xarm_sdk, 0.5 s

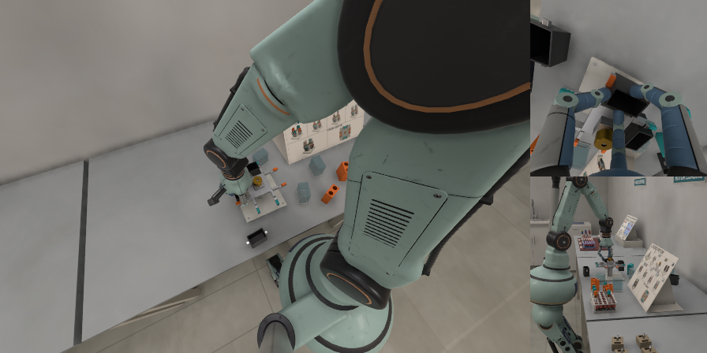R 292 156 115, 2 1 -100, 100 -2 2, 33, tips 0 -21 144, 24 13 146, -22 13 146. Base. Camera 32 182 665, 45 -21 -87, -42 -91 0
arm.set_servo_cartesian([291.7, 155.9, 115.0, 178.8, -0.4, 88.8])
arm.set_gripper_position(199)
arm.move_thumb(0.0, -21.3, 144.4)
arm.move_index(23.7, 12.9, 145.9)
arm.move_middle(-22.2, 12.8, 145.8)
base.move(0.0, 0.0, 0.0)

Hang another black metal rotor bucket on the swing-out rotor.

arm.set_servo_cartesian([291.1, 155.1, 120.4, 178.8, -0.4, 88.8])
arm.set_gripper_position(301)
arm.move_thumb(0.0, -32.9, 145.4)
arm.move_index(32.0, 17.8, 146.3)
arm.move_middle(-31.0, 17.6, 146.2)
base.move(0.1, -0.1, 0.0)
